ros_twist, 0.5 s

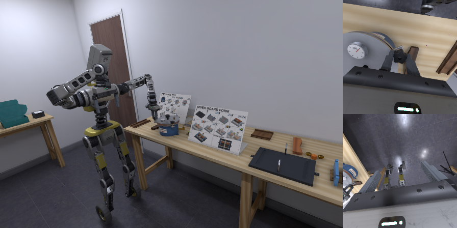R 499 -199 437, 0 0 -100, 0 -100 0, 110. L 266 359 147, 0 0 -100, -99 11 0, 33. Base. Camera 1390 -690 699, -62 71 -33, 77 64 -9

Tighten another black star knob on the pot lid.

right_twist: {linear: {x: 0.000, y: 0.000, z: 0.000}, angular: {x: 0.00, y: 0.00, z: 0.00}}
right_gripper: {position: 0.110}
left_twist: {linear: {x: -0.002, y: 0.000, z: 0.000}, angular: {x: 0.00, y: 0.00, z: -1.74}}
left_gripper: {position: 0.023}
cmd_vel: {linear: {x: 0.000, y: 0.000}, angular: {z: 0.000}}
